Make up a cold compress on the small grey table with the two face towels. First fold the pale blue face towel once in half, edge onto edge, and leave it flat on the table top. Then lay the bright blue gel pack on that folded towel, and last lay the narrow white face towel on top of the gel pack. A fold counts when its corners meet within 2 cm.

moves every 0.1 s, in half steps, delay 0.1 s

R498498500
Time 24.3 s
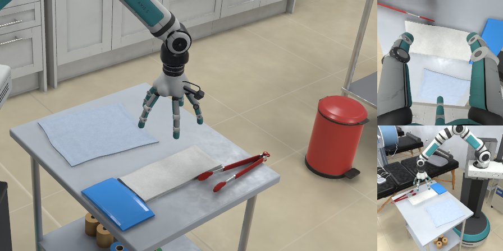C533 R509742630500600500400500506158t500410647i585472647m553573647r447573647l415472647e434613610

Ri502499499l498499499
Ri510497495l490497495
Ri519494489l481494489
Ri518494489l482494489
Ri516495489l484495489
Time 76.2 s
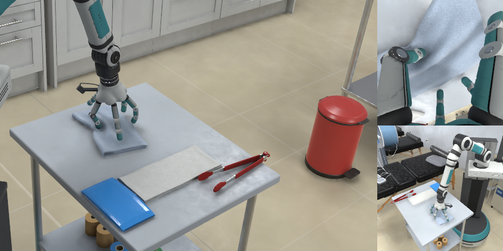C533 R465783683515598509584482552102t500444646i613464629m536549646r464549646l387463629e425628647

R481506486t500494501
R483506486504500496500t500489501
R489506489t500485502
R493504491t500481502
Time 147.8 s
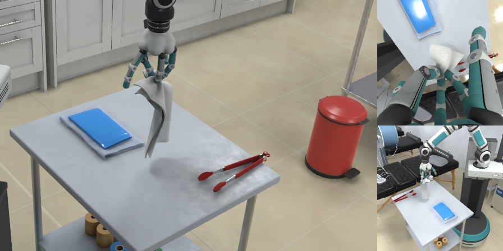C533 R493714639499600500578500437005t500493646i595469643m512507647r495510647l411471645e412598608

R434498520500536500500
R438498518500528500500
R448498515500516500500
R461498512
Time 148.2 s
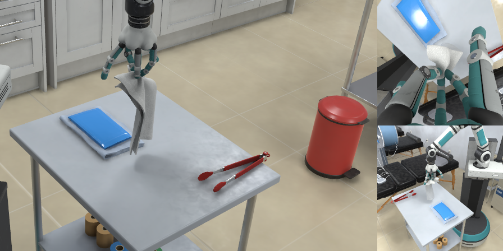C533 R481714643500600500564500423005t500493645i595469643m513507646r496511647l411471645e404594608

R471498509500502502500
R484498504
hold
hold
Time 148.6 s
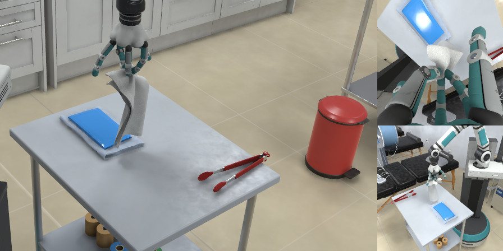C533 R477714645500600500563500422005t500493645i595469643m513507646r496511647l411471645e402593608

hold
hold
hold
hold
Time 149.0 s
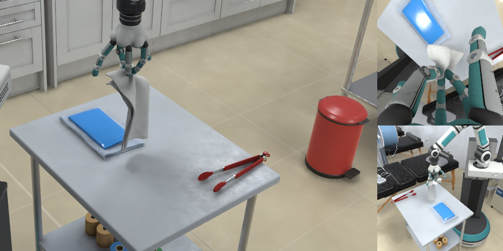C533 R477714644499600500563500422005t500493645i595469643m513507646r496511647l411471645e402593608

hold
hold
hold
hold
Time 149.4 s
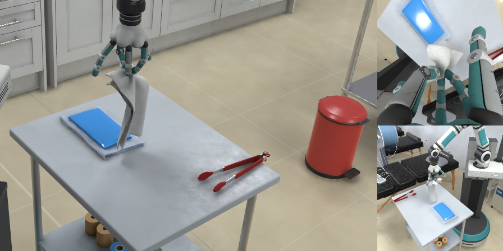C533 R477714644499600500563500422005t500493645i595469643m513507646r496511647l411471645e402593608

hold
hold
hold
hold
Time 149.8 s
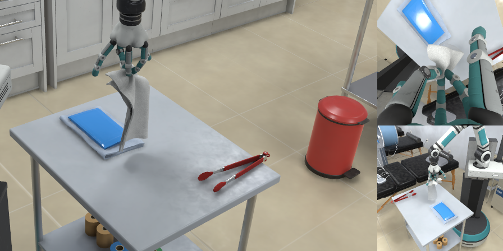C533 R477714644499600500563500422005t500493645i595469643m513507646r496511647l411471645e402593608

hold
hold
hold
hold
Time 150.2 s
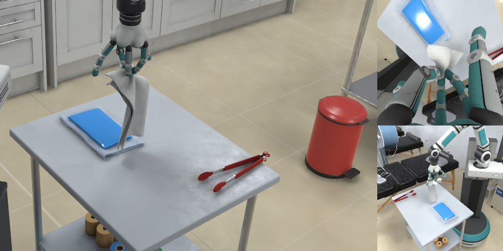C533 R477714644499600500563500422005t500493645i595469643m513507646r496511647l411471645e402593608

hold
hold
hold
hold
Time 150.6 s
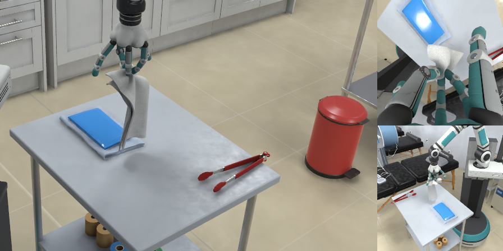C533 R477714644499600500563500422005t500493645i595469643m513507646r496511647l411471645e402593608

hold
hold
hold
hold
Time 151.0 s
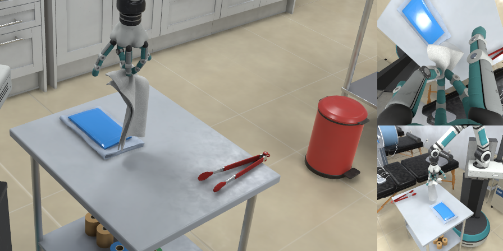C533 R477714644499600500563500422005t500493645i595469643m513507646r496511647l411471645e402593608

hold
hold
hold
hold
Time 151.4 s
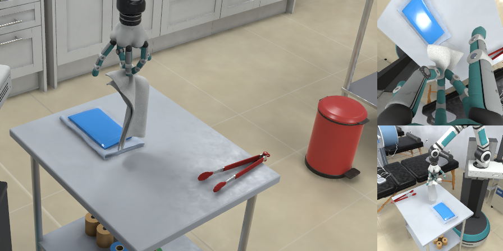C533 R477714644499600500563500422005t500493645i595469643m513507646r496511647l411471645e402593608

hold
hold
R491516505
R485536515500500498500
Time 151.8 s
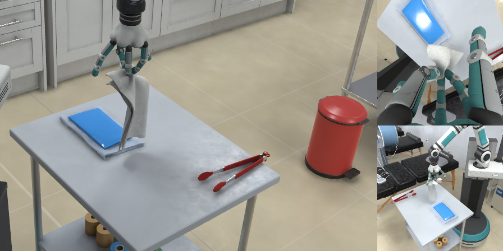C533 R476715645499600500563500422005t500493645i595469643m513507646r496511646l411471645e402593608

R475558528
R466572537
R462576543
R459572546
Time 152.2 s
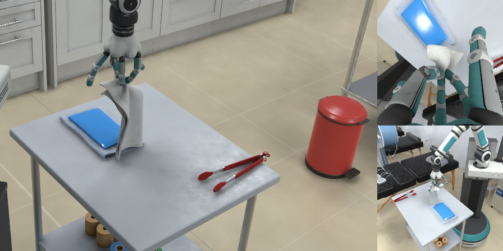C533 R470730653500600499563500422005t500493645i595469643m513507646r496511647l411471645e407597614

R457568548
R455566550
R455566550
R455566550
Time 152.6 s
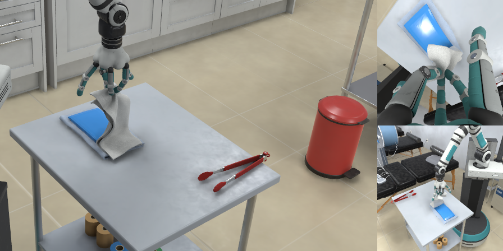C533 R461745664500600499563499422005t500493645i595469643m513507646r496511647l411471645e412602624

R457566550
R457566550
R455566550
R455566548
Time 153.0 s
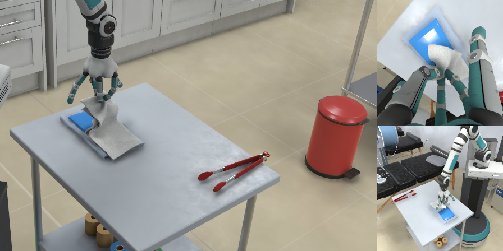C533 R452759675500600499563499422005t500493645i595469643m513507646r496511647l411471645e414611637

R455566550
R457562550
R462550543502502500500
R467536535
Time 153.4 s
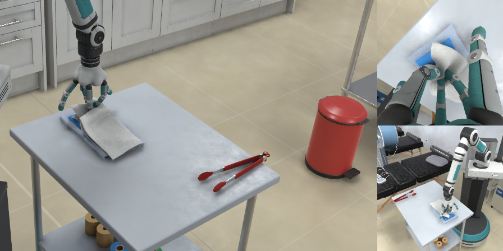C533 R444773686500600499562499422005t500493645i595469643m513506646r496511647l411471645e414620648

R473524526502500500500
R480514518
R491506511
hold
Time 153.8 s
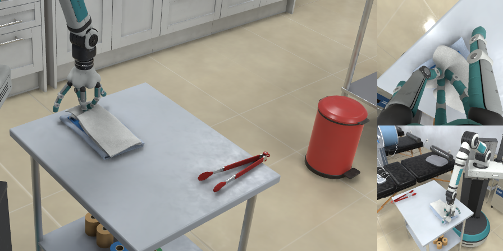C533 R440777691500600500563500422005t500493645i595469643m513506646r496511647l411471645e413623652

hold
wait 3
R500498496
hold
hold
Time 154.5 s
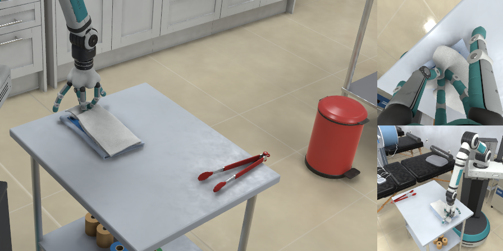C533 R440777691500600500563500422005t500493645i595469643m513506646r496511647l411471645e413623652

hold
Rt500521483i503499498m482486485r510481485l498499499
Rt500503494i511496492m492499494r500495494l489496494
Rt500483500i516495487m503515499r489511499l485495491
Rt500478501i514495489m507521501r485515500l482494488
Rt500473503m509523502r484519502l485495489
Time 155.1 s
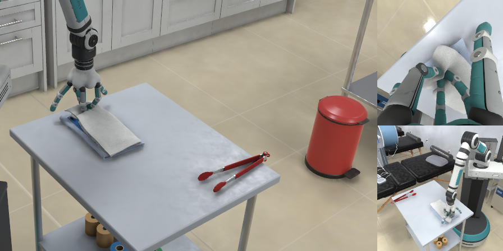C533 R440777691500600500563500422024t500481645i605466636m513516645r489517645l398467637e413623652

Rm508514502r490513502
Rt500492501m503505501r496506501
Rt500499500i504499497m501500500l498499498
Rr499500500
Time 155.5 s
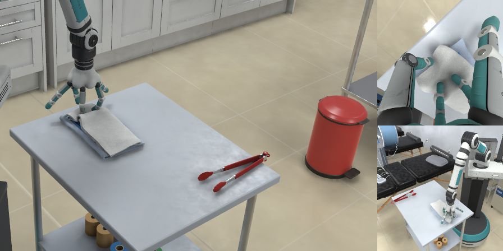C533 R440777691500600500562500422053t500465647i608465633m520528647r480528646l388464630e413623652

Ri504499496
Ri503499497
hold
Rr500501501
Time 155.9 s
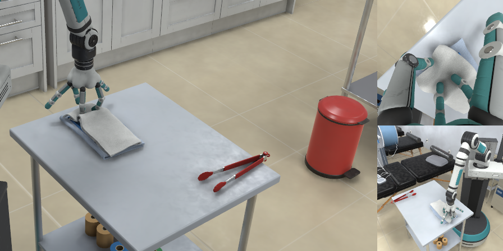C533 R440777691500600500562500422052t500465646i612463630m520528646r480528646l388463629e413623652

R500492498
R500480498
R500464498
R498450500
R493434505r500499499
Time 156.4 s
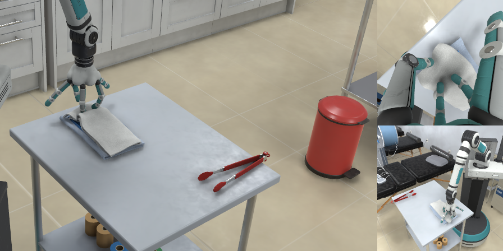C533 R440772691500600500562500422053t500466646i612463629m520528646r479528647l388463629e411619649

R487418515
R478410524
R469412531
R469424535
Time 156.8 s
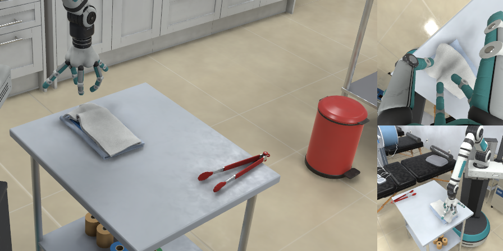C533 R436754695500600500563500422052t500466646i612463629m520528646r480527646l388463629e403608643

R473442532
R480460524
R486472517
R491484507
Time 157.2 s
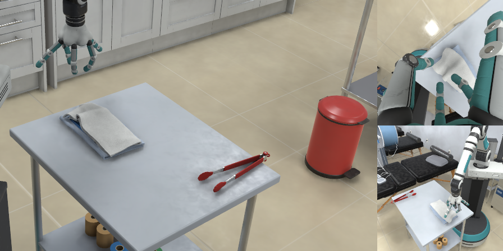C533 R431743701500600500563500422052t500466646i612463629m520528646r480527646l388463629e398605641

R496492502
hold
hold
hold
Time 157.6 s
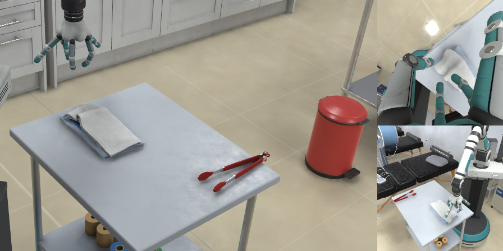C533 R430742702500600500562500422052t500466646i612463629m520528646r480527646l388463629e397605640

hold
hold
hold
hold
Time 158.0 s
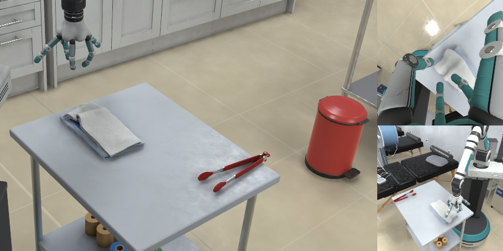C533 R430742702500600500562500422052t500466646i612463629m520528646r480527646l388463629e397605640

hold
hold
hold
hold
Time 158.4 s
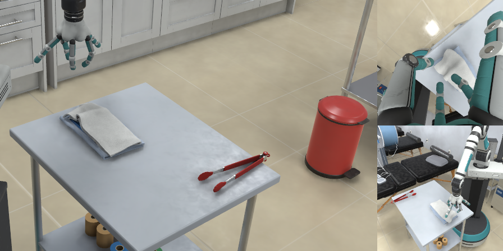C533 R430742702500600500562500422052t500466646i612463629m520528646r480527646l388463629e397605640

done
